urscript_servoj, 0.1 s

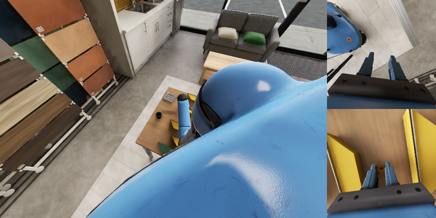R joints 42 2 95 -15 -105 -64, 295 -486 35, -27 -9 -96, -33 94 0, 22. L joints 88 -6 105 0 -99 -110, 90 532 31, 0 0 -100, 38 93 0, 40. Torso joints 758. Base. Camera 83 -46 854, 41 -36 -84, -66 -75 0
servoj([0.7364, 0.0404, 1.6587, -0.2637, -1.8332, -1.1230]) # right
rq_move(194) # right
servoj([1.5379, -0.1110, 1.8386, -0.0008, -1.7259, -1.9254]) # left
rq_move(146) # left
set_torso([0.758])
set_base([0.000, 0.000, 0.0000])

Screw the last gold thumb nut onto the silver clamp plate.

servoj([0.6240, 0.1180, 1.4918, -0.4523, -1.9008, -1.0560]) # right
rq_move(255) # right
set_base([0.000, 0.000, 0.0001])
